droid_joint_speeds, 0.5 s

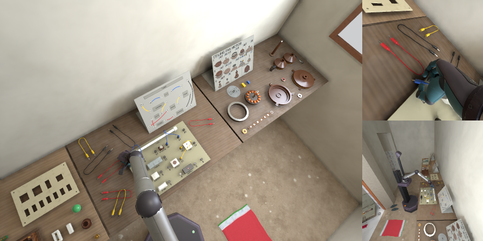R joints -10 66 -4 68 46 33 -63, 665 163 27, -21 0 -98, 76 63 -16, 10, tips 18 30 106, 18 65 108, 7 44 74, -10 40 66, -21 39 60. Torso joints 726. Base. Camera 355 14 1323, 35 -20 -91, -31 -95 9

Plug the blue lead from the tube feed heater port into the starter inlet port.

[0.03, 0.02, 0.04, 0.01, 0.01, -0.03, -0.06, 0.90, 0.000, 0.000, 0.000, 0.000, 0.000, 0.000, 0.000, 0.000, 0.000, 0.000, 0.000, 0.000, 0.000, 0.000, 0.000, 0.000, 0.000, 0.000, 0.000]
